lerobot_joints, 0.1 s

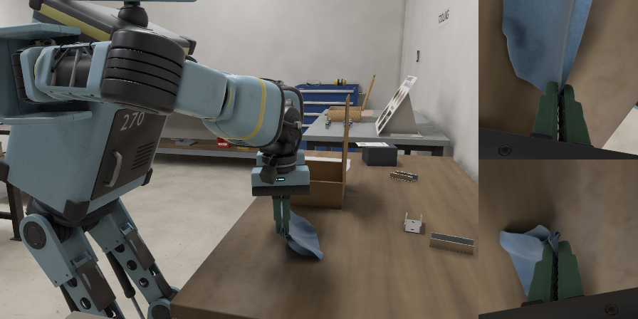R joints 116 31 -110 102 85 -70 -30, 491 -134 63, 5 1 -100, -98 -19 -5, 3. L joints 98 18 -89 98 -108 88 1, 459 25 63, 5 0 -100, -98 -18 -5, 4. Torso joints 435. Base. Camera 633 -866 378, -29 93 -23, 95 30 -1
{"right_j1.pos": 115.8, "right_j2.pos": 31.0, "right_j3.pos": -110.0, "right_j4.pos": 101.6, "right_j5.pos": 85.4, "right_j6.pos": -69.7, "right_j7.pos": -29.6, "right_grip.pos": 3, "left_j1.pos": 98.4, "left_j2.pos": 17.6, "left_j3.pos": -88.8, "left_j4.pos": 98.3, "left_j5.pos": -107.7, "left_j6.pos": 88.3, "left_j7.pos": 1.1, "left_grip.pos": 3, "t1.pos": 434.7, "forward.pos": 0.0, "left.pos": 0.0, "turn_left.pos": 0.0}

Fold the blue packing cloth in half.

{"right_j1.pos": 118.8, "right_j2.pos": 31.3, "right_j3.pos": -109.7, "right_j4.pos": 102.6, "right_j5.pos": 86.2, "right_j6.pos": -70.1, "right_j7.pos": -26.6, "right_grip.pos": 2, "left_j1.pos": 101.1, "left_j2.pos": 18.1, "left_j3.pos": -87.8, "left_j4.pos": 98.7, "left_j5.pos": -106.9, "left_j6.pos": 89.7, "left_j7.pos": -1.3, "left_grip.pos": 2, "t1.pos": 434.9, "forward.pos": 0.0, "left.pos": 0.0, "turn_left.pos": 0.0}
